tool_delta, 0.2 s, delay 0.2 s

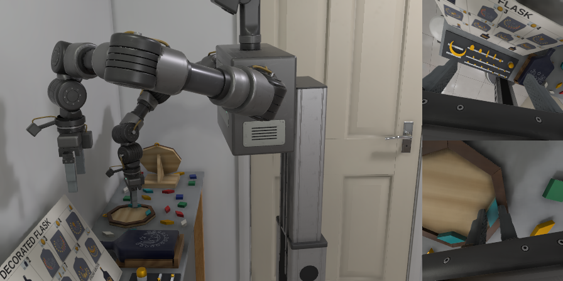R -328 785 1744, -1 100 0, -33 0 94, 20. L -338 419 1087, 0 100 0, -10 0 99, 110. Base. Camera 814, -1 29 96, 100 3 0

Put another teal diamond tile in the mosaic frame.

R500500500500500500514 L500500500 B500500500
